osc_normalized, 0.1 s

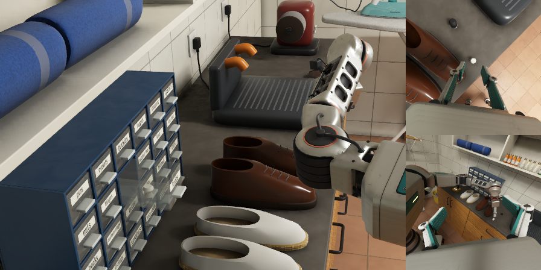R 394 -114 430, 19 95 -26, 90 -6 43, 144. L 724 163 104, 40 -7 -91, -19 -98 0, 46. Camera -244 1010 749, 79 -41 -45, -48 -87 -6

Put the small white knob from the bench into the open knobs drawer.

[0.000, 0.000, 0.000, 0.000, 0.000, 0.000, -1.00, 0.038, -0.008, -0.083, 0.000, 0.000, 0.000, 0.36]
